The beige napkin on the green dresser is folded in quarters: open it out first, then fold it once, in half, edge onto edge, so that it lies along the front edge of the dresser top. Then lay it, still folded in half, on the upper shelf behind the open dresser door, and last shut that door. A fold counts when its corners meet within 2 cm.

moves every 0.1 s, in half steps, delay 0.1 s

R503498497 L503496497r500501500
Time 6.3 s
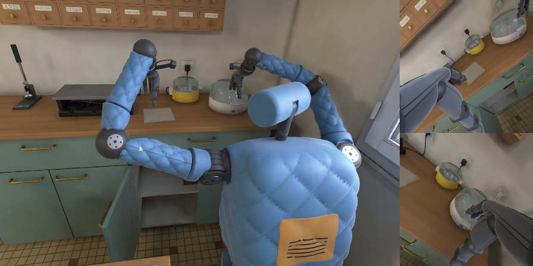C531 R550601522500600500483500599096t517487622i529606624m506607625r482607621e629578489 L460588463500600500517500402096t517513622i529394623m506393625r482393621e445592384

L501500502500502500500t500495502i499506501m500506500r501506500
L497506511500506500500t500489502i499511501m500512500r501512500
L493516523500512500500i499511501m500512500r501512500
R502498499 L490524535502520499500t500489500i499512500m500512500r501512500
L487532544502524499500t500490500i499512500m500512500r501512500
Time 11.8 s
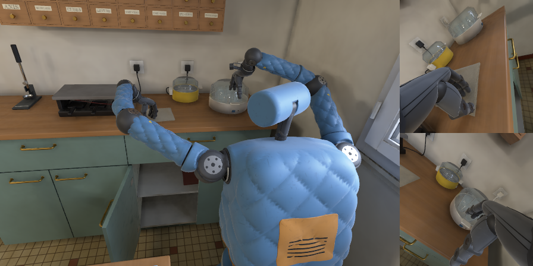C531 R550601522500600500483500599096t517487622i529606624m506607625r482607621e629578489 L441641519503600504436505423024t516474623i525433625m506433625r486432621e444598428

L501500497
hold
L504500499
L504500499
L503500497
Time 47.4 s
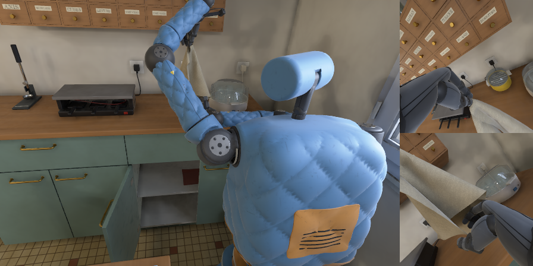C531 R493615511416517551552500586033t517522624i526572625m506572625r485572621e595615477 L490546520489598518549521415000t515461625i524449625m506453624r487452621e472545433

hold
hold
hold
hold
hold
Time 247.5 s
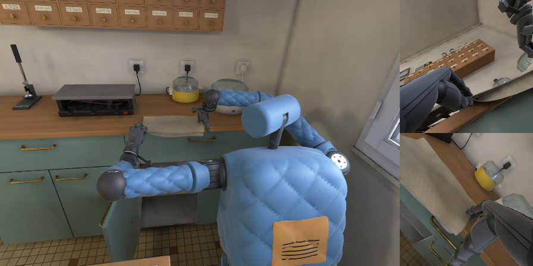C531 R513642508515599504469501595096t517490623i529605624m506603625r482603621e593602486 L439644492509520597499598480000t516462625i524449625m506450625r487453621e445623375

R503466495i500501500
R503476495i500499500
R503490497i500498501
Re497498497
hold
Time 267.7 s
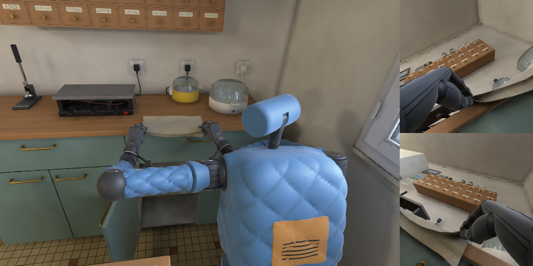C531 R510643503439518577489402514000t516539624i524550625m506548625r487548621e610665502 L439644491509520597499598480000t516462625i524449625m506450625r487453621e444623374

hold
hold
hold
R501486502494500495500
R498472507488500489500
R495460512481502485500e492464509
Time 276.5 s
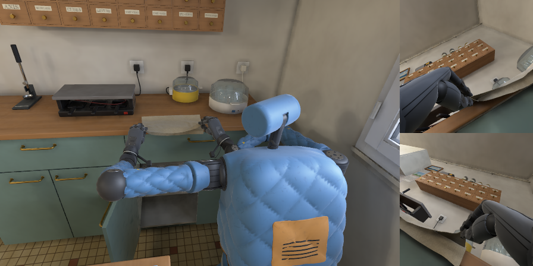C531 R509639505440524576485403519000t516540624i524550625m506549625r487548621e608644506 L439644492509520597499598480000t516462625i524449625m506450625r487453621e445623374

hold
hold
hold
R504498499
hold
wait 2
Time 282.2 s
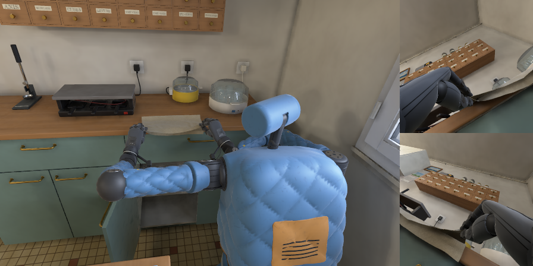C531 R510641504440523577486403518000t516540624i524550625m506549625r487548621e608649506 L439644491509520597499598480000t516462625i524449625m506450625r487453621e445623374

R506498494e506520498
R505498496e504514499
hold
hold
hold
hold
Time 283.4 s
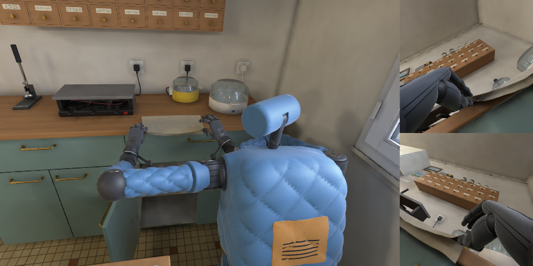C531 R511640504440523577486403518037t517520624i526573626m506575626r485575623e610657505 L439644491509520597499598480000t516462625i524449625m506450625r487453621e445623374

R515492500i501506499r499506499
R518494498
R522494497
R524496497
R525500492503500501500
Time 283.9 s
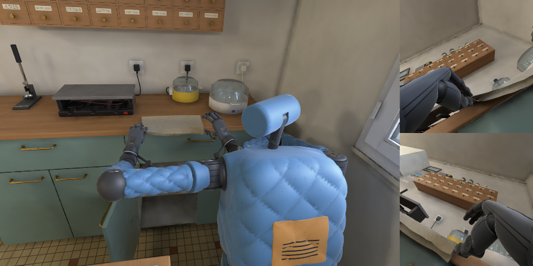C531 R515638504440523577486403518058t517509623i527584625m506584624r484584621e612657506 L439644491509520597499598480000t516462625i524449625m506450625r487453621e445623374

R523504486503500503500e515522500
R518510484e508532493
R509516482503500501500e501536489
R497522484503500501500e495544485
R486526488503500503500e491552478
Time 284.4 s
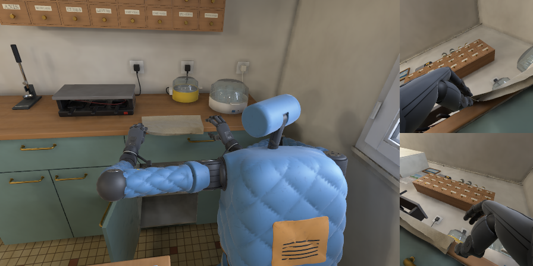C531 R519642500440520577488402516058t517509623i527584625m506584624r484584621e615663505 L439644491509520597499598480000t516462625i524449625m506450625r487453621e445623374

R482526497e495552477
R483524505503500501500e497546478
R484520509e497530484
R487516506501500502500
R494508502
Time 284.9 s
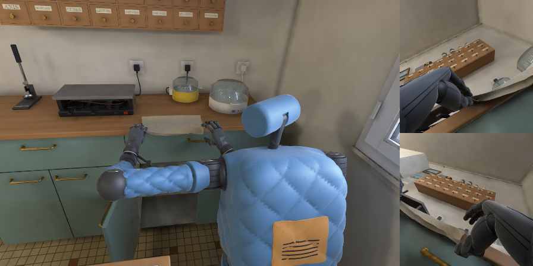C531 R514649501440518578489402514058t517509623i527584625m506584624r484584621e613675500 L439644492509520597499598480000t516462625i524449625m506450625r487453621e445623375

hold
hold
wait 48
R499498504
R493496511
R489496518
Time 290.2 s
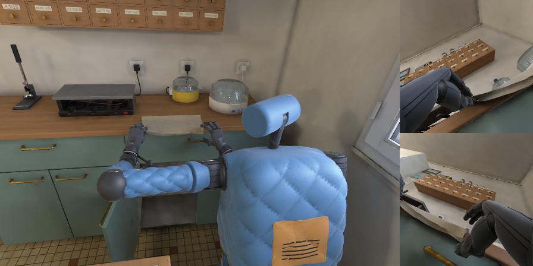C531 R513650502440518578489402514058t517509623i527584625m506584624r484584621e613676499 L439644491509520597499598480000t516462625i524449625m506450625r487453621e445623374

R486496521
R483496526
R482494524e495486506
R489492518502498499500
R493488511
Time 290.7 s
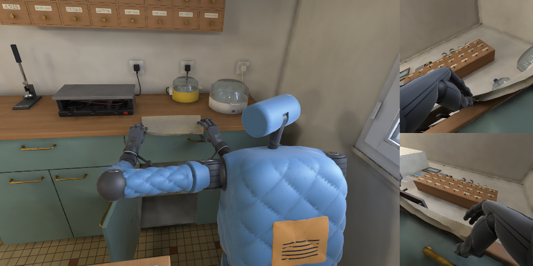C531 R508649509440517578489402514058t517509623i527584625m506584624r484584621e612674500 L439644491509520597499598480000t516462625i524449625m506450625r487453621e445623374

R499486504
R501486496
R503488491
R506490486
R506490486
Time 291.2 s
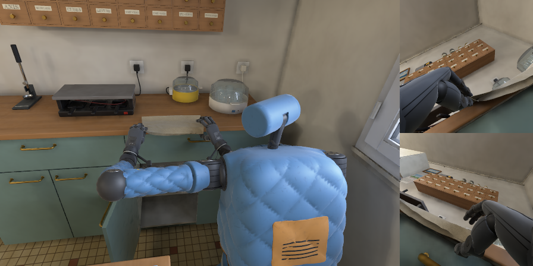C531 R507647509439517578489401513058t517509623i527584625m506584624r484584621e611672500 L439644491509520597499598480000t516462625i524449625m506450625r487453621e445623374

R506488486
R506486486
R506486486
R505484488
R505484490
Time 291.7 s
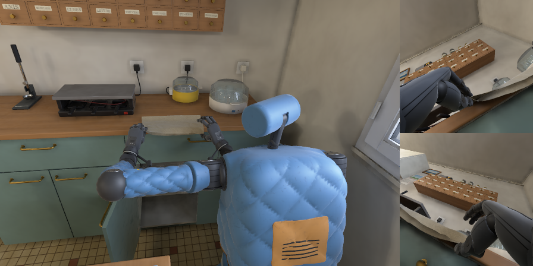C531 R508644505439517577489402513058t517509623i527584625m506584624r484584621e611672500 L439644491509520597499598480000t516462625i524449625m506450625r487453621e445623374

R506482492e497490503
R505484494e497490503
R503486497e499494503
R502488499e498496501
Re498498501
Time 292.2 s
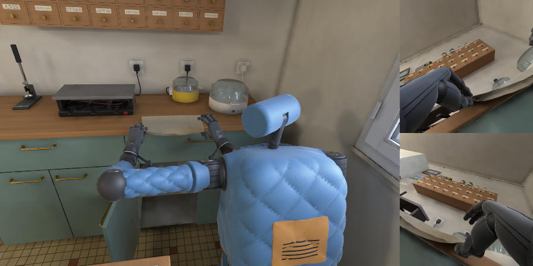C531 R509641504439517578489402513058t517509623i527584625m506584624r484584621e610670500 L439644491509520597499598480000t516462625i524449625m506450625r487453621e445623374

hold
hold
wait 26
Rt500506500i500495500m500496500r500496500
Rm500495500r500495500
Rt500506500i500495500
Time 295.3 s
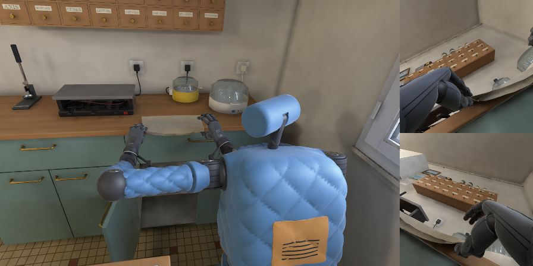C531 R509640504439517578489401513057t517510623i527583625m506584624r484584621e610670501 L439644491509520597499598480000t516462625i524449625m506450625r487453621e445623374

Rt500504500i500495500m500495500r500495500
Rt500504500i500495500m500495500r500495500
Ri500495500m500495500r500495500
Rt500504500i500495500m500495500r500495500
Rt500504500i500495500m500495500r500495500
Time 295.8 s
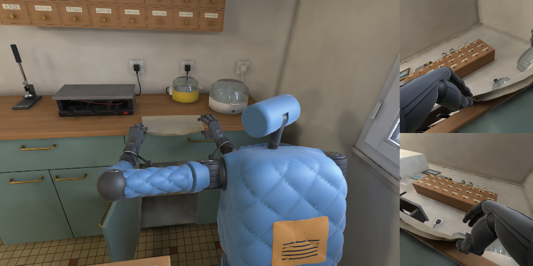C531 R509640504439517578489401513041t517517623i526575625m506576624r485576621e610670501 L439644491509520597499598480000t516462625i524449625m506450625r487453621e445623374

Ri500495500m500495500r500495500
Rt500504500i500495500m500495500r500495500
Rt500504500i500495500m500495500r500495500
Rt500504500i500495500m500495500r500495500
Rt500504500i500495500m500495500r500495500
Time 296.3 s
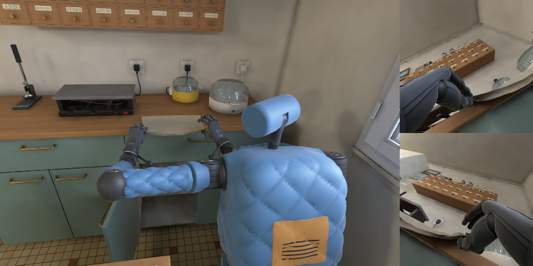C531 R509640504439517578489401513029t517522624i525568625m506568624r485569621e610670501 L439644491509520597499598480000t516462625i524449625m506450625r487453621e445623374

Rt500504500i500495500m500495500r500495500
Rt500504500i500495500m500495500r500495500
Rt500505500i500495500m500495500r500495500
Rt500505500i500495500m500495500r500495500
Rt500505500i500495500m500495500r500495500
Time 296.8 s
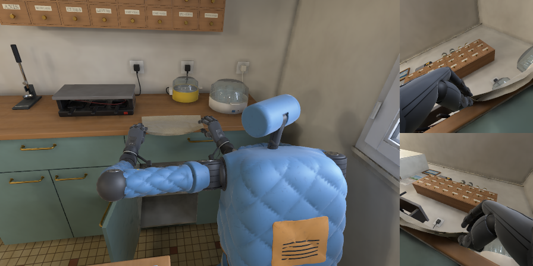C531 R509640504439517578489401513016t517528624i525560625m506561624r486561621e610670501 L439644491509520597499598480000t516462625i524449625m506450625r487453621e445623374

Rt500505500i499495500m500495500r500494500
Rt500505500i499494500m500495500r500494500
Rt500505500i499494500m500495500r501494500
Rt500505500i499494499m500495500r501494500
R503498497t500505500i500495499m500495500r500495500
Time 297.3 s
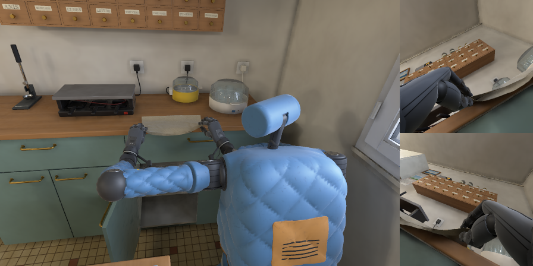C531 R509640504439517578489401513001t517535624i524553625m506553625r487553621e610670501 L439644491509520597499598480000t516462625i524449625m506450625r487453621e445623374

R503500497t500506500m500495500
Rt500507500
R502500499t500505499i500497499m500498499
R502500499t501512496i499493497m500496497
R504500499t502518494i499489496m500494497
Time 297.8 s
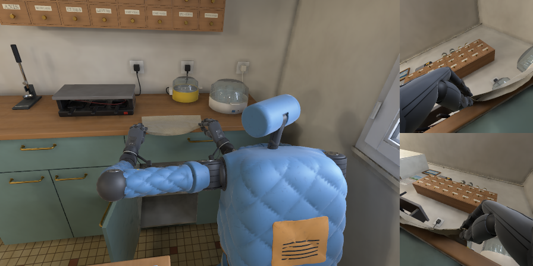C531 R509641504439517578489401513000t516537625i524551625m506550626r487548621e610670500 L439644491509520597499598480000t516462625i524449625m506450625r487453621e445623374

R503500497t502522492i499488495m500493497
R503500497
hold
R504500499
hold
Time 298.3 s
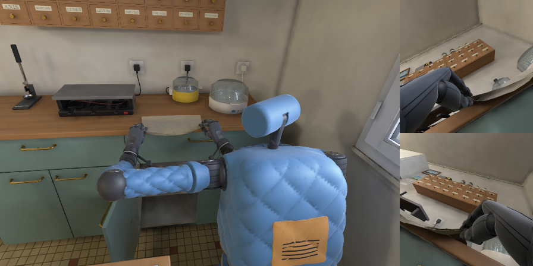C531 R509642504439517578489401513000t516538625i524551625m506548625r487548621e610671500 L439644491509520597499598480000t516462625i524449625m506450625r487453621e445623374

R501500497
R501500497
hold
R504500499
hold
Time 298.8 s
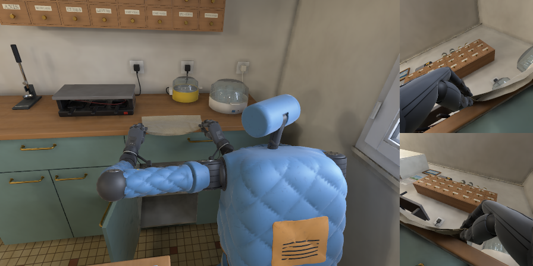C531 R509642504439517578489401513000t516538625i524551625m506548625r487548621e610671500 L439644491509520597499598480000t516462625i524449625m506450625r487453621e445623374

R503500497
R503500497
hold
R502500499
hold
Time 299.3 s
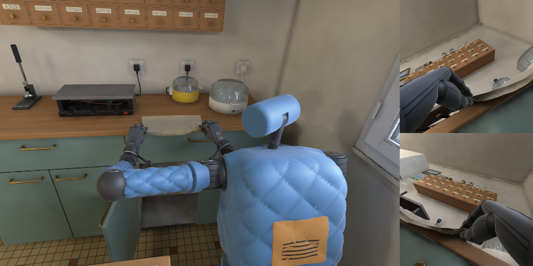C531 R510643504439517578489401513000t516538625i524551625m506548625r487548621e610672500 L439644491509520597499598480000t516462625i524449625m506450625r487453621e445623374

R504500499
hold
hold
R501496497
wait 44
R502496499 L502494499
R502486499495500497500 L502486499496502501500
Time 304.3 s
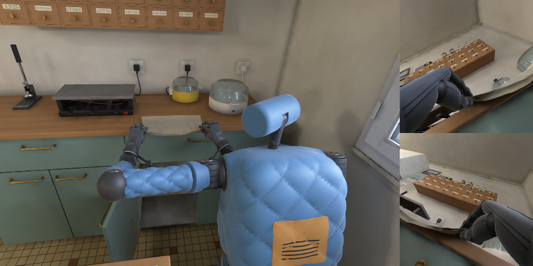C531 R510644504439517578489401513000t516538625i524551625m506548625r487548621e611672500 L439644491509520597499598480000t516462625i524449625m506450625r487453621e445623374

R501474502490500495500e494478506 L502472499490502501500
R499454503484498488500e491444518 L501452502482504503500
R499436504478498484500t503520493e489412524 L499436504474508504500
R499428503475496481500e489396524 L499428503470508505500
R497428499474496477500e491390518 L499426498470508505500
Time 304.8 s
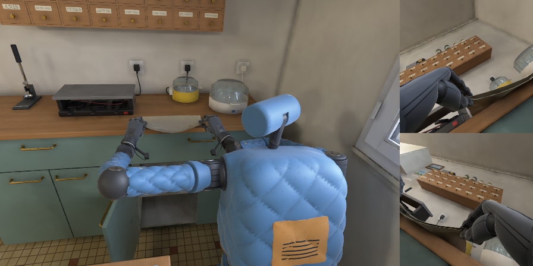C531 R509635505440531574481405525000t516538625i524551625m506549625r487548621e609661503 L439636492512533594496594467000t516462625i524449625m506450625r487453621e448617371

R499428490474494477500e492386509 L500424492470510505500
R501426483474494477500e496386501 L501424483468510506500
R502430479474492479500e500390494 L506430479468508506500
R502436474477492480500e505400488 L508436479470508505500e552422526
R504452480483494485500e505426488 L505450482478506505500e533454517
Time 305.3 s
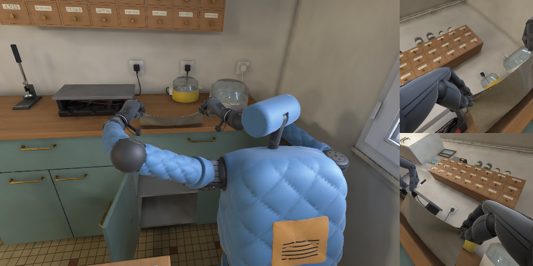C531 R508617502446559560460420544000t516538624i524551625m506549626r487548621e607630505 L439618489517560578487580441000t516462625i524449625m506450625r487453621e462591374

R502470485488496489500e503456491 L502468485486502502500e517474514
R502484493e501484496 L502484493
Re502496499 L503492497
hold
hold
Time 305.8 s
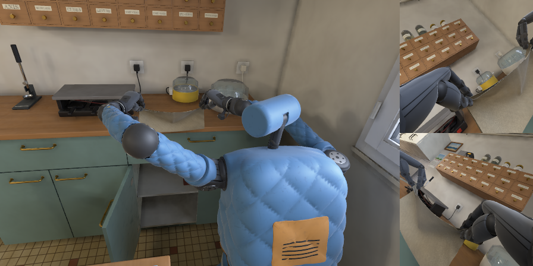C531 R509611499450569552452428550000t516539624i524551625m506549626r487548621e608618503 L440611487517569570483572433000t516462625i524449625m506450625r487453621e467584376

L501496497500502500500
hold
hold
hold
hold
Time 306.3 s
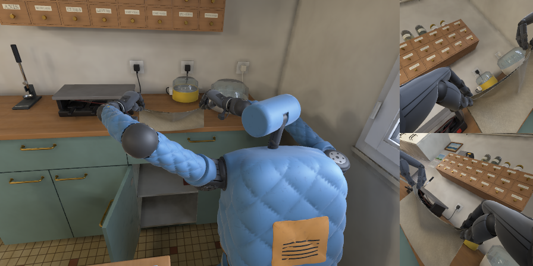C531 R509611499450569552452428550000t516539624i524551625m506549626r487548621e608618503 L439611486518569570483572433000t516462625i524449625m506450625r487453621e467584376

hold
hold
R502508487497498499500e506492500 L505508488e493514492
R504522474497494497500e510480499 L507522475498500501500e490528474
R506540458494490495500e516470497 L506542458494500502500e487544458
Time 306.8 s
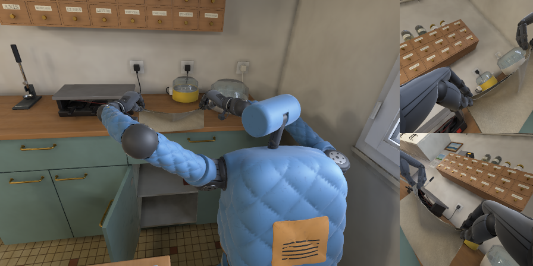C531 R509612498450570551452428550000t516539624i524551625m506549626r487548621e608617502 L440612486518569570483572433000t516462625i524449625m506450625r487453621e467585375

R506562452493488492500e518462492 L508560451492498502500e486554450
R504582461493490492500e511476495 L509580462494496502500
R504592478494492494500e505520511 L507594475494496502500
R503600489494492495500e498554520 L504602486494494502500
R502604493496492495500e498560520 L502602493494494502500
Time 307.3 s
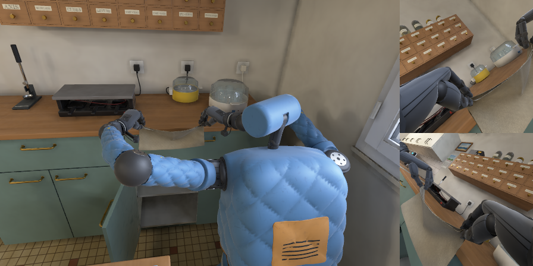C531 R509631488450575543443434549000t516539624i524551625m506549626r487548621e611612502 L441631476515573567484569429000t516462625i524449625m506450625r487453621e464597363

R500604494496492495500e499558517 L502602493494494502500
R501604496497492497500 L503604495494492502500
R501604496496492495500e501596516 L503604497492492502500
R501604496496492495500e504626511 L501602497490494501500
R499604498494494494500e512640505 L501602497488494502500
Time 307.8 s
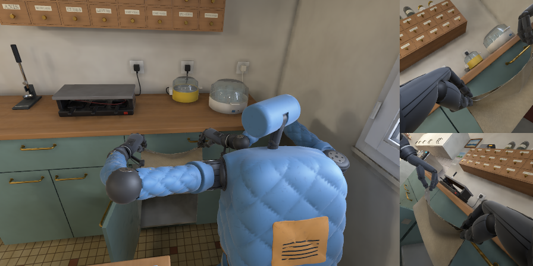C531 R509660487450579537437438547000t516539624i524551625m506549626r487548621e610631506 L441660475510576564488565425000t516462625i524449625m506450625r487453621e458611361

R498604501493494492500e517640493 L501602497486492502500
R498604501495492491500e521634481 L502602499486492502500
R500604500496492493500e526628471 L500602500486492502500
R500602500496494493500e527620460 L500602500486492502500
R501602502495494491500e525598461 L501600502485492500500
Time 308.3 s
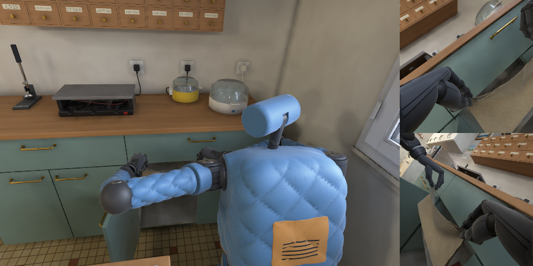C531 R508690487454584529429446545000t516539624i524551625m506549626r487548621e615668503 L440690475505583555493555417000t516462625i524449625m506450625r487453621e450625364

R499600503496496493500e520562471 L501598502485492500500
R499592503496496495500e512538479 L501590504486492502500
R500566500496496495500e508524487 L501566502490494501500
R503544501497498497500e504514492 L502542499494496500500
R503520501 L504518499
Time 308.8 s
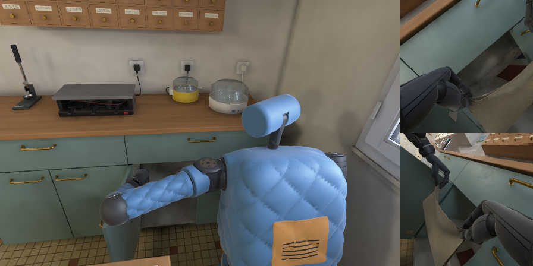C531 R508716487459588524424453544000t516539624i524551625m506549626r487548621e619685496 L440716475501589545499545411000t516462625i524449625m506450625r487453621e446642368

hold
hold
hold
hold
hold
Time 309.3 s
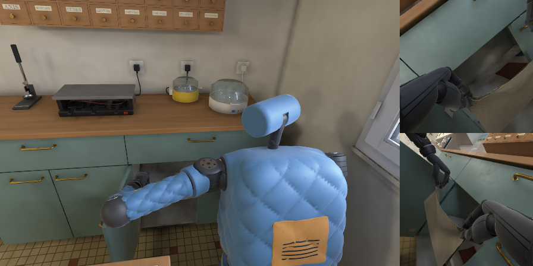C531 R508719487459588523424453544000t516539624i524551625m506549626r487548621e619685495 L440718475501590544499544410000t516462625i524449625m506450625r487453621e446644368

R499496498 L497494499
hold
R500496500
hold
R502496499
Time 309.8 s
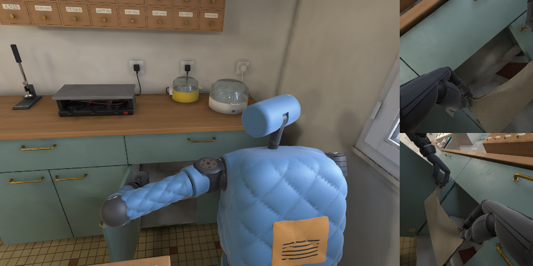C531 R508719487459588523424453544000t516539624i524551625m506549626r487548621e619685495 L440718475501590544499544410000t516462625i524449625m506450625r487453621e446644369

hold
R501504497e508550472 L501504497e498506507
R501522497498500501500e516618432 L501522497498500501500e497518511
R502540499e514650405 L502538499e498528515
R503546501e503642396 L503542501e498534515
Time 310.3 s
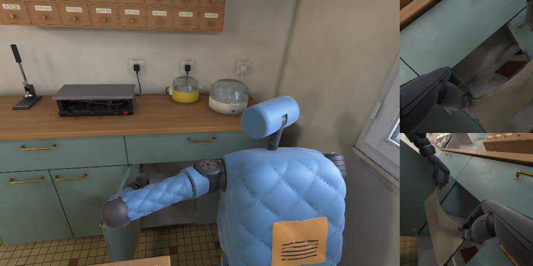C531 R507722487459589522423454545000t516539624i524551625m506549626r487548621e621697488 L440722475501590543499543410000t516462625i524449625m506450625r487453621e446645369

R502540499e494620399 L502540499e500532515
R502530499e485598406 L501528497e500522513
R502512499e481564412 L501512497503500501500e499508511
R502498499504500501500e485528440 L502498499e496500508
Re494504475 Le495500506
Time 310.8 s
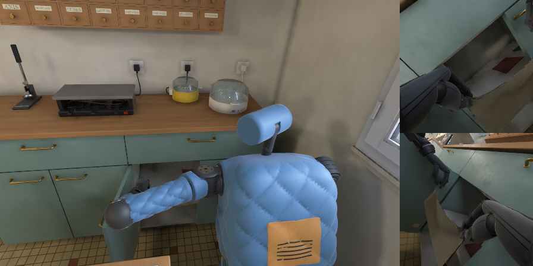C531 R508731487459589522424454545000t516539624i524551625m506549626r487548621e619727462 L440731475501590543499543410000t516462625i524449625m506450625r487453621e446652372

hold
hold
R502500499
hold
hold
hold
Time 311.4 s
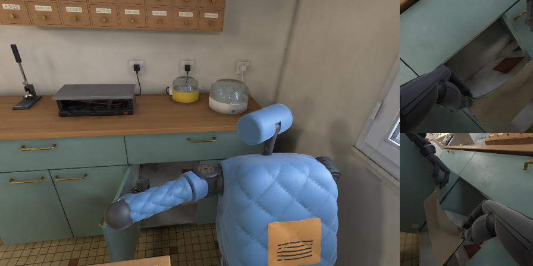C531 R508731487459588523424453544000t516539624i524551625m506549626r487548621e619728459 L440730475501590544499544410000t516462625i524449625m506450625r487453621e446651372

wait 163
R502498499
R503506501e503498510 L501504504500498500500
R501516504e508496520 L502516512498498501500
R499532511501500502500e515494535 L499532523496498501500
R498542513501498504500e519490542 L499540530496498499500
R500536513e517490534 L500532525
